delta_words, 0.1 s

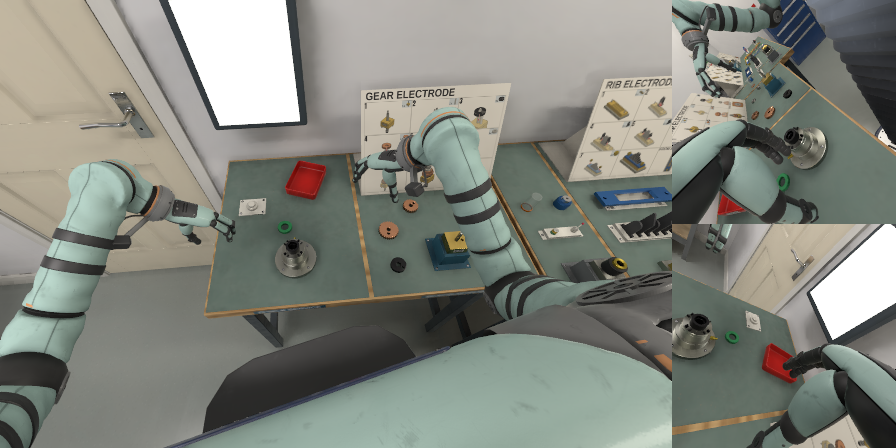R 89 459 393, 0 100 0, -79 -1 61, 81, tips 13 -10 103, 20 89 104, 6 89 105. L -259 509 294, 1 100 0, -98 1 -18, 53, tips 13 -6 105, 20 -72 105, 5 -72 105. Base. Head -17 56. Camera 1507, 0 84 55, 100 -1 0

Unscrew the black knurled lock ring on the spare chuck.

R right 0 tipaway 0t500500500i500500500 L right 39 up 5 away 6 cw 25 tipright 1 open 1t500500500i500500500m500500500 B500500500 E501500
